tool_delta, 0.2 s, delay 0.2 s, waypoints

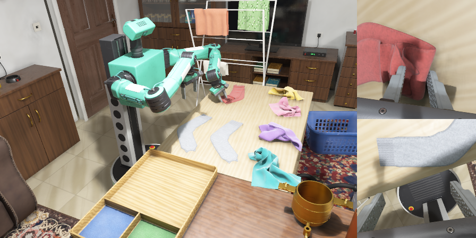R 19 697 1477, 0 100 1, -62 0 -79, 100. L 247 864 1717, 36 91 21, -79 42 -44, 34. Base. Camera 1668, -3 51 86, 100 7 0

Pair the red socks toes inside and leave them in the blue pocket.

R500499500500500500500 L500496508500500500486 B500500500
